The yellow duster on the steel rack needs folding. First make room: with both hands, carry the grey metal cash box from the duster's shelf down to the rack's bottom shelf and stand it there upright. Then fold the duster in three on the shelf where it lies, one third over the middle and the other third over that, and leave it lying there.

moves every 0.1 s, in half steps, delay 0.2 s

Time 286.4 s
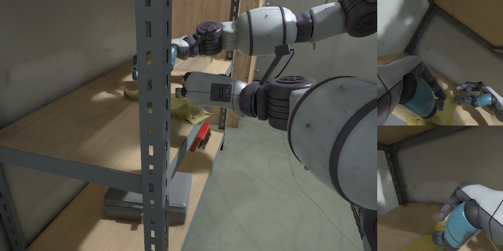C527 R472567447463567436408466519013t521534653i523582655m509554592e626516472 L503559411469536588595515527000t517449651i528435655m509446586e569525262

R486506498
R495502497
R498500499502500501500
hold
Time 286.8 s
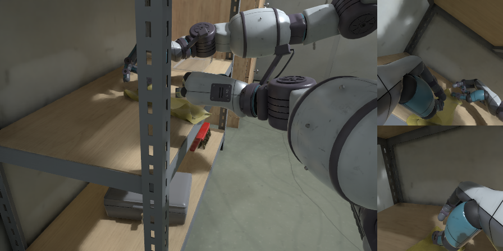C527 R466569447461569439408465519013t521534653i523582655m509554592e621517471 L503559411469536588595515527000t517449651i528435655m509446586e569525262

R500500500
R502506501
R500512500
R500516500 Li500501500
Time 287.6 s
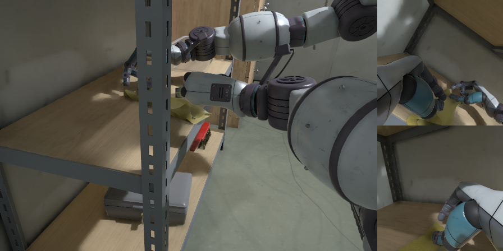C527 R466572447461569440409464518013t521534653i523582655m509554592e620518469 L503559411470536588595515527000t517449651i528435655m509446586e569525262

R500504500 Lt502499500
R496504503
R488504506
R481504507
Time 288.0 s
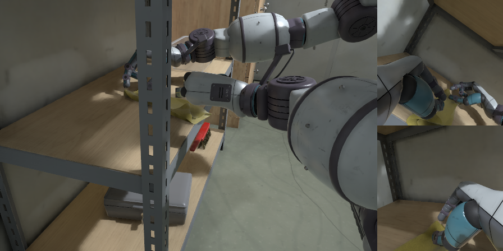C527 R466573447461569440409464518013t522535653i523582655m509554592e620519467 L503559411470536588595515527000t517449651i528436655m509446586e569525262

R480504508t499500501
R482502509
R482502509
R480502508t497499500
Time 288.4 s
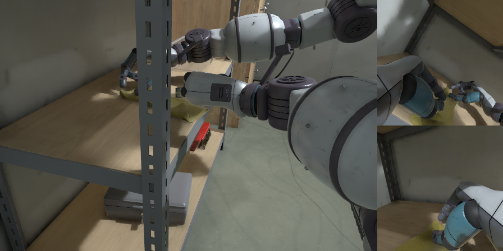C527 R463573448461569440409464519012t523536653i523582655m509554592e617519467 L503559411470536588595515527000t517449651i528436655m509446586e569525262

R480502508t497498500
R480502508 Lt502498500
R482504509t497498500
R480504508
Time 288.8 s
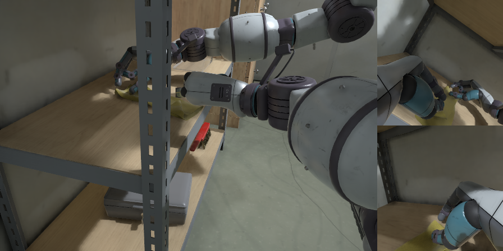C527 R458573450461569440408464519012t523536653i523582655m509554592e612520467 L503559411469536588595515527000t517449651i528436655m509446586e569525262

R480502508t496497500
R484502506
Rt496497500 Lt502499500
hold
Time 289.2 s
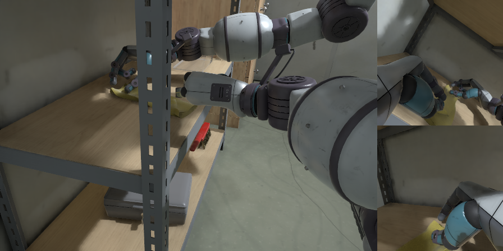C527 R455573452461569440408464519013t522535653i523582655m509554592e609520467 L503559411469536588595515527000t517449651i528436655m509446586e569525262

Rt496498500
hold
R500502500t496497500i500501500 Lt502501500i501499500
R500496500 L496500503496502500500t502511502i500490502m500500503
R502488501t496496500 L496500505490504502500t502522501i499478501m500500506
R504480500 L492498507483508503500t501523501i497475502m500500507
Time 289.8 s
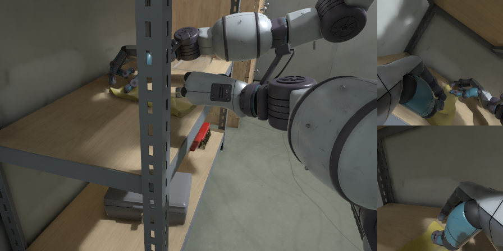C527 R455573452461569440408464519013t522535653i523582655m509554592e608520467 L503559411470536588595515527000t517449651i528436655m509446586e569525262

R518476500498500499500t500499500 L491498509478512505500t500516500i496480500
R538478505496498498500t503502500 L488496512473514505500t501507500i497491498e449488495
R557482510495498497500 L488496512471514504500i497498498e440486500
R568484511495498497500 L487496514469514505500t501500500e435484502
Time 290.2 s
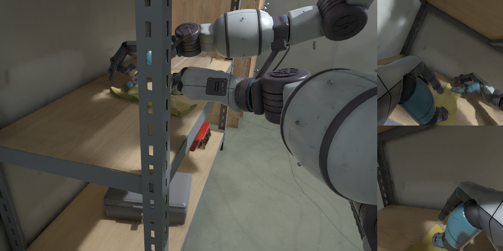C527 R457569452461569439408465519017t518531653i523583655m509554593e612518470 L502560412474546585596521518024t519473653i525411657m509446593e562524262

R576488512493498497500 L487498514466516506500t501499500
R577488511493496497500 L486496515466516506500
R578492509493496497500 L486496515469516505500
R579496507e569482509 L486498515469516505500i499501500e428478516
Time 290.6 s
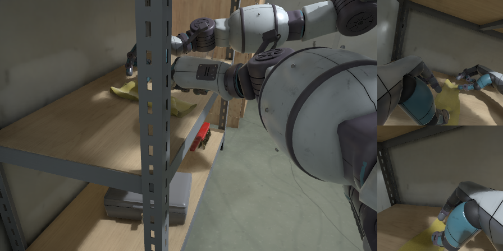C527 R469566454463568437408467519015t521533653i523583655m509554593e623515474 L499560414479561576596526505025t520474653i523411655m509446593e552521262

R581500503496498498500e572482503 L489498514467516504500e426476520
R579502498e571484495 L487496514467516504500e431478524
R579504498e570488487 L489496514469516505500e436478527
R578506495e570488485 L488498516471514506500e438478532
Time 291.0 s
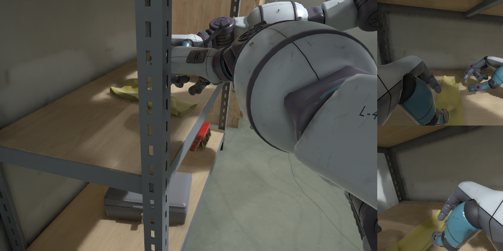C527 R486565455465567435407469519015t521533653i523583655m509554593e637511476 L497560417484577562595529489024t521473653i522411655m509446593e539517266

R566506496e558488486 L489498514473512505500
R548504497e542492487 L493500510479510501500
R530502499e524494492 L496500505488506501500
Re511498496
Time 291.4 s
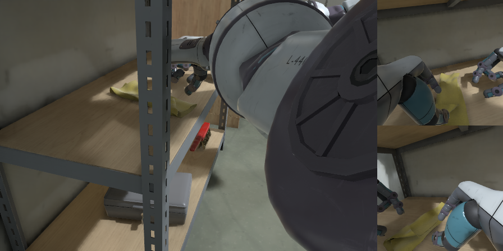C527 R502565455465567434407470519015t521533653i523583655m509554593e653508473 L494560419487588545592528472024t521473653i522411655m509446593e525513273

hold
L500500500498500499500
hold
hold
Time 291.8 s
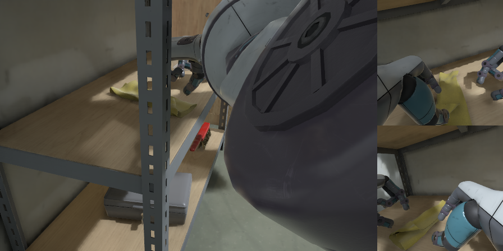C527 R505565455465567434407470518015t521533653i523583655m509554593e655508472 L494560420488590542591527470024t521473653i522411655m509446593e524512273

L497504505502502501500t501498501i501505500
L495508511t501496501i501507500
L490514520501504503500
L488518525500506504500t500495500
